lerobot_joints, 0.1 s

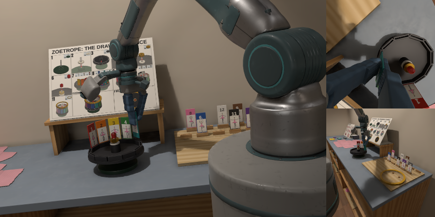R joints -37 46 86 0 48 1, 534 374 882, 0 -1 -100, -59 81 -1, 2. Torso joints 179. Base. Camera -696 223 1213, 97 4 -23, 1 -99 -11
{"j1.pos": -36.7, "j2.pos": 46.4, "j3.pos": 86.0, "j4.pos": -0.4, "j5.pos": 47.6, "j6.pos": 0.7, "grip.pos": 2, "t1.pos": 179.2, "forward.pos": 0.0, "left.pos": 0.0, "turn_left.pos": 0.0}

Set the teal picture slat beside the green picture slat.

{"j1.pos": -36.8, "j2.pos": 46.9, "j3.pos": 85.6, "j4.pos": -0.4, "j5.pos": 47.6, "j6.pos": 1.2, "grip.pos": 0, "t1.pos": 179.2, "forward.pos": 0.1, "left.pos": 0.1, "turn_left.pos": 0.0}
